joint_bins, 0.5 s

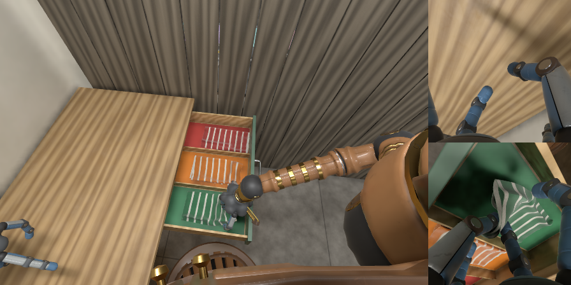R joints 66 62 -146 123 27 -55 19, 345 -146 788, 10 22 -97, 38 89 24, 0, tips 0 -10 182, 80 0 179, 0 10 183, -80 0 179. L joints 93 111 -142 129 69 -29 0, 343 556 997, 13 -6 -99, -79 60 -14, 44, tips 0 32 179, 146 0 157, 0 -32 179, -146 0 157. Torso joints 508. Base. Head -15 57. Camera 101 -16 1739, 52 -14 -84, -26 -97 0

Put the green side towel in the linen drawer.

128 126 127 122 127 132 127 0 128 128 128 128 128 128 128 128 128 128 128 128 128 128 128 128 128 128 128 57 128 128 128 128 128 128 128 128 128 128 128 128 128 128 128 128 128 128
